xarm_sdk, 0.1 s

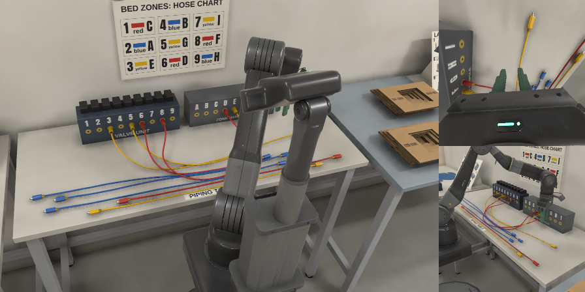R 499 -362 118, 0 1 -100, -93 -37 0, 25. Base. Camera -611 331 1006, 71 -28 -65, -33 -94 6
arm.set_servo_cartesian([498.5, -362.1, 117.9, -180.0, 0.4, -68.5])
arm.set_gripper_position(191)
base.move(0.0, 0.0, 0.0)

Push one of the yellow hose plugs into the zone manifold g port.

arm.set_servo_cartesian([488.8, -421.5, 113.7, -180.1, -0.2, -76.0])
base.move(0.1, 0.0, 0.0)
